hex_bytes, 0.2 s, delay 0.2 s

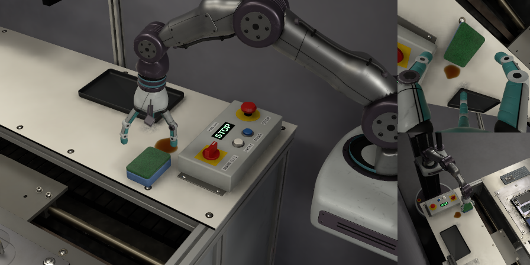R -103 734 968, -8 100 3, -88 -9 47, 110, tips 0 -62 123, 53 31 123, -53 31 123. Camera 836, 1 60 80, 100 -1 0

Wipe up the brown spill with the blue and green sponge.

80F8007FD7FA80B80613D800800800800800800800800800
